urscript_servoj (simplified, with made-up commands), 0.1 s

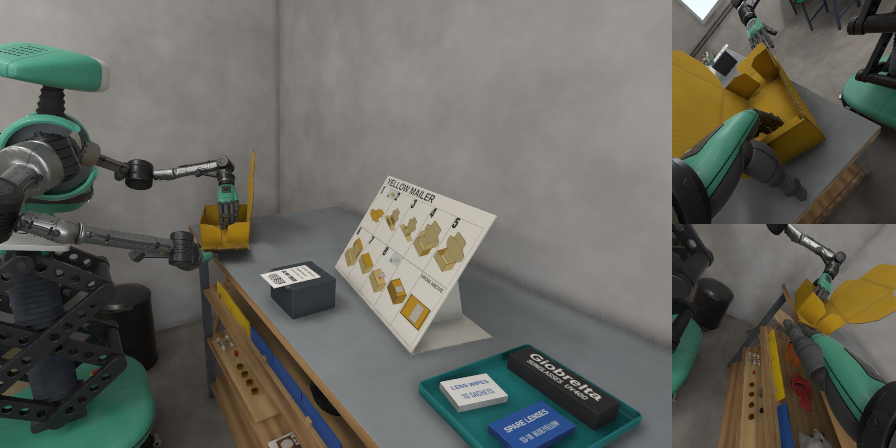R joints 116 114 -130 117 131 -51 -89, 332 -332 755, 12 25 -96, 40 88 27, 29, tips 56 104 74, 27 144 97, 4 153 102, -17 145 98, -40 123 85. L joints 69 22 -50 72 86 -90 -71, 547 51 798, 1 1 -100, 32 95 1, 96, tips 15 12 123, 21 -106 124, 4 -107 125, -13 -107 122, -27 -101 104. Torso joints 175. Base. Camera 114 -1310 1224, 54 79 -29, 83 -56 4
right: servoj([2.0170, 1.9845, -2.2699, 2.0453, 2.2802, -0.8843, -1.5606])
right: rq_move(177)
right: set_thumb([0.056, 0.104, 0.074])
right: set_index([0.027, 0.144, 0.097])
right: set_middle([0.004, 0.153, 0.102])
right: set_ring([-0.017, 0.145, 0.098])
right: set_little([-0.040, 0.123, 0.085])
left: servoj([1.1991, 0.3839, -0.8743, 1.2546, 1.5090, -1.5653, -1.2320])
left: rq_move(0)
left: set_thumb([0.015, 0.012, 0.123])
left: set_index([0.021, -0.106, 0.124])
left: set_middle([0.004, -0.107, 0.125])
left: set_ring([-0.013, -0.107, 0.122])
left: set_little([-0.027, -0.101, 0.104])
set_torso([0.175])
set_base([0.000, 0.000, 0.0000])

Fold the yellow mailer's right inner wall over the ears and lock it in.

right: servoj([2.0180, 1.9711, -2.2338, 2.0513, 2.2831, -0.9027, -1.5237])
right: rq_move(176)
right: set_index([0.027, 0.143, 0.097])
right: set_middle([0.004, 0.154, 0.101])
left: servoj([1.2025, 0.3737, -0.8980, 1.2437, 1.4828, -1.5654, -1.2243])
left: set_middle([0.004, -0.109, 0.126])
left: set_little([-0.028, -0.105, 0.102])
set_base([0.000, 0.000, 0.0004])
